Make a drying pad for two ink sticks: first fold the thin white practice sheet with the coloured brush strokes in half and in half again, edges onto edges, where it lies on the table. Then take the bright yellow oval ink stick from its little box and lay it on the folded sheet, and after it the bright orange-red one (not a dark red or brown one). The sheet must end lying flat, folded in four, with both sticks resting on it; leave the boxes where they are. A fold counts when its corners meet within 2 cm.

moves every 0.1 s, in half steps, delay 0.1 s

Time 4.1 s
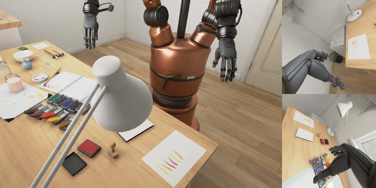C535 R453575453500600500502500400081t513490603i518589604m503590605r489590602e490495532 L573578400500600500498500600081t513510603i518411604m503411605r489410602e593505495

hold
R500504500 L500504500
R500518500e500518500 L500518500e500518500
R500536500e500536500 L500536500e500536500
R502548501e500544500 L499548502e498544499
R502548501e499542497 L499548502e498542499
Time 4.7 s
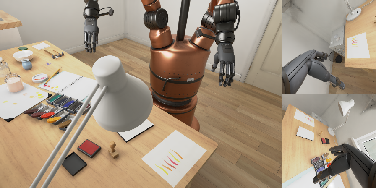C535 R453582453500600500502500400081t513490603i518589604m503590605r489590602e490501532 L573586400500600500498500600081t513510603i518411604m503411605r489410602e592512494

R500544500e498542499 L500544500e498542499
R500534500e501540503 L500534500e502540501
R499520502e505532504 L500520500e503532503
hold
hold
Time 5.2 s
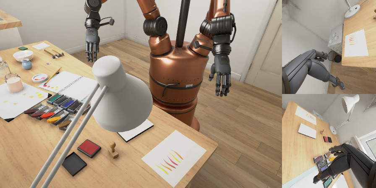C535 R453590453500600500502500400081t513490603i518589604m503590605r489590602e490510532 L573593400500600500498500600081t513510603i518411604m503411605r489410602e593520495

hold
hold
hold
Lt500501500i500499500
Lt500506498i500493497m500496498r500498499
Lt499513493i500487493m500489494r500493496
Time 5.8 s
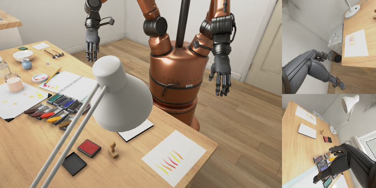C535 R453590453500600500502500400081t513490603i518589604m503590605r489590602e490510532 L573593400499600500498500600081t513512603i518410604m503410605r489409602e593520495

Lt500517488i500482488m500484490r500486491
Lt499514489i500485489m500484489r500484489
Lt498508492i500489491m500490492r500489492
Lt500504496i500493493m500494495r500493494
Lt501502498i500496495r500496496
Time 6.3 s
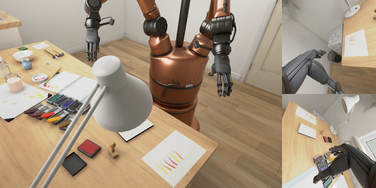C535 R453590453500600500502500400081t513490603i518589604m503590605r489590602e490510532 L573593400500600500498500600081t511530590i517392594m503391592r489392590e593520495

Li500497496
L500500500i500497496
L497508497500506500500i500497496
L493520491500514500500i500497496
L490534486503522499500i501497496
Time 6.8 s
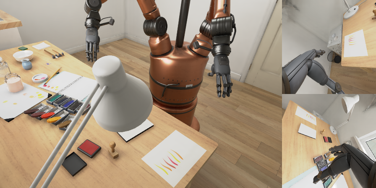C535 R453590453500600500502500400081t513490603i518589604m503590605r489590602e490510532 L572595399500600500503500600081t512531589i517391593m503389591r489389587e594521493

L485542484503530499500i501497496
L483548478502534501500i501497496
L481552478502536501500i500497496
L481552478503538499500i500497496
L481552478503538499500i500497496
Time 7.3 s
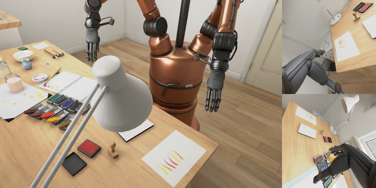C535 R453590453500600500502500400081t513490603i518589604m503590605r489590602e490510532 L568609393502600502535497594081t512531589i518390592m503389591r489389587e602531481

L481554478502538501500i500498496
L481554478502538501500
L479556475503536499500i500499497
L477560476503536499500i500501500
L477568481502528501500
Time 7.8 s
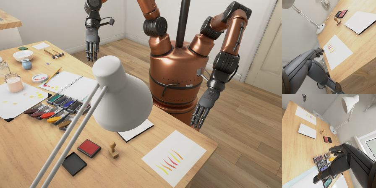C535 R453590453500600500502500400081t513490603i518589604m503590605r489590602e490510532 L562624387504600504565495576081t512531589i518388589m503389591r489389587e607552468

L480572484500518500500
L483562489
L488548493
L493528497
hold
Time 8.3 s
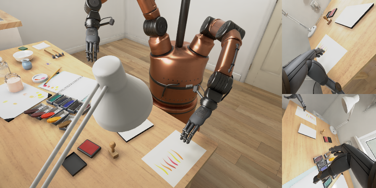C535 R453590453500600500502500400081t513490603i518589604m503590605r489590602e490510532 L558639384504600504571494570081t512531589i518390590m503389591r489389587e604566464

hold
L502498501
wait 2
L500502500505502504500
L500508500508502507500
L503516499507500509500
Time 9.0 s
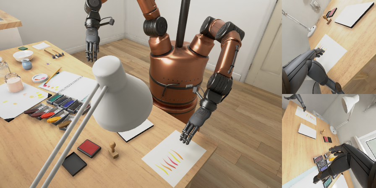C535 R453590453500600500502500400081t513490603i518589604m503590605r489590602e490509532 L558639384503600505571494570081t512531589i518390590m503389591r489389587e604568464

L502520501507500509500
L502522501
L500518500
L499510502
hold
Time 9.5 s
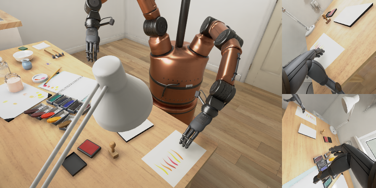C535 R453590453500600500502500400081t513490603i518589604m503590605r489590602e490510532 L558645384498599510572495570081t512531589i518390590m503389591r489389587e605575463

L500500500
hold
hold
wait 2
L500502500
hold
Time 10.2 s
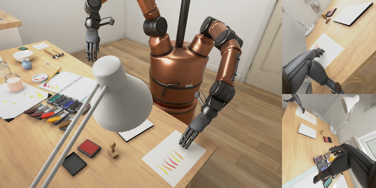C535 R453590453500600500502500400081t513490603i518589604m503590605r489590602e490510532 L558645384498599510572495570081t512531589i518390590m503389591r489389587e605575463

L502502501
L502502501
L500502500
hold
hold
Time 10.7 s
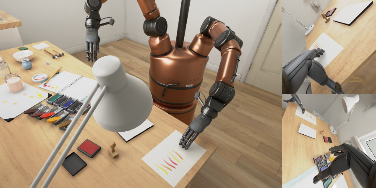C535 R453590453500600500502500400081t513490603i518589604m503590605r489590602e490510532 L558646384498599510572495570081t512531589i518390590m503389591r489389587e605576463

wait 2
L500502500
hold
L499502502
L501502503
L502502501
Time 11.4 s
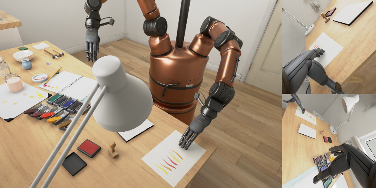C535 R453590453500600500502500400081t513490603i518589604m503590605r489590602e490510532 L558646384497600510572495570081t512531589i518390590m503389591r489389587e605576463

Lm500501500
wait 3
Lm500502501
L500502500
hold
Lm499502502
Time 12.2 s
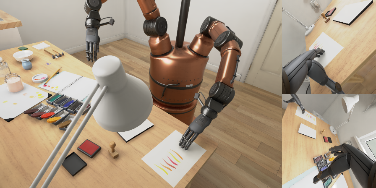C535 R453590453500600500502500400081t513490603i518589604m503590605r489590602e490510532 L558646384497600509572496570081t512531589i518390590m504389590r489389587e605576463

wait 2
L502502507503498499500
L501502513
L503502525
L506500536503500499500
L505500543
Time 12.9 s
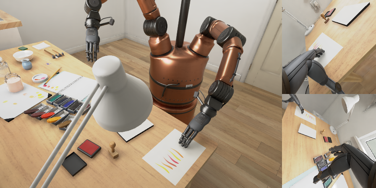C535 R453590453500600500502500400081t513490603i518589604m503590605r489590602e490510532 L559646389497599510571495570081t512531589i518390590m503388590r489389587e609569463

L505500543m501504502
L503500542
L503500542
L503498544m501503502
L505498543
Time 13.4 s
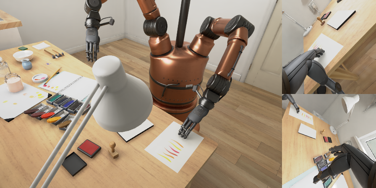C535 R453590453500600500502500400081t513490603i518589604m503590605r489590602e490510532 L560646400497599510571495570081t512531589i518390590m503390591r489389587e614558466

L503498537
L502500529
L502500518m500501501
hold
Lm500500501
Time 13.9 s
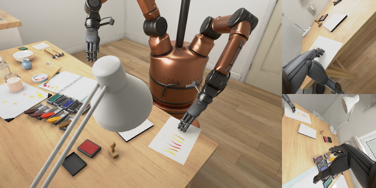C535 R453590453500600500502500400081t513490603i518589604m503590605r489590602e490510532 L560646407497599510571494570081t512531589i518390590m504390592r489389587e616553468

hold
hold
L500488500m499500500
L497474497
L486466486496500499500m500499499
L473468470494500498500
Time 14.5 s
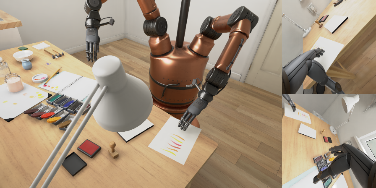C535 R453590453500600500502500400081t513490603i518589604m503590605r489590602e490510532 L559641405498600509571495570081t512531589i518390590m503390592r489389587e614551469

L455482449492500499500
L441496431490500498500
L439502430490500498500
L444502438490500498500
L458500454492500499500
